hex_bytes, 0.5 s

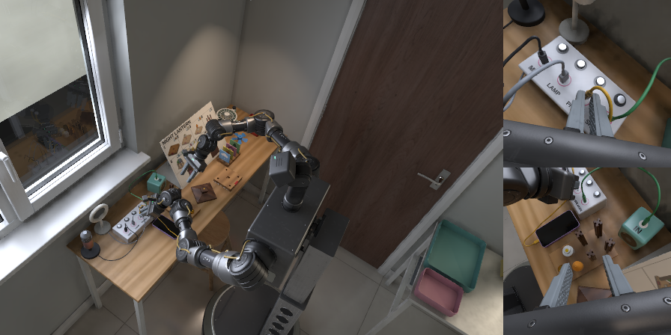R -83 1550 1223, -41 84 -35, -63 1 78, 45. L -269 1661 1063, -64 76 1, 2 0 100, 9. Base. Camera 1744, 12 76 64, 99 -15 0

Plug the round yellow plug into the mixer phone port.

80080080080080080096A7EA7F782D800800800F5E800800800
